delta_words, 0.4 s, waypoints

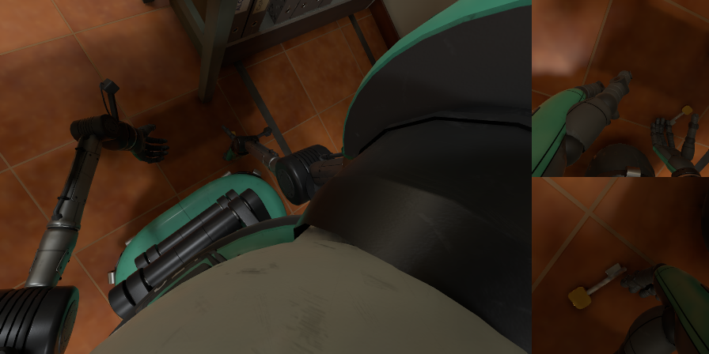R 147 890 204, -38 72 58, 35 70 -63, 96, tips 15 -12 123, 21 106 124, 4 107 125, -12 107 121, -29 104 102. L -42 696 142, 90 42 5, 42 -91 3, 0, tips 65 -96 79, 23 -80 105, 5 -84 111, -13 -79 106, -32 -69 91. Base. Head -40 62. Camera 949, 33 94 6, 94 -33 0

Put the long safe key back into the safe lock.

R right 11 down 3 away 1 tipaway 0t500500500i500500500m500499500r500500500l500500500 L up 1t499499500i500500500m500500500r500500500l500500501 B500500500 E499500
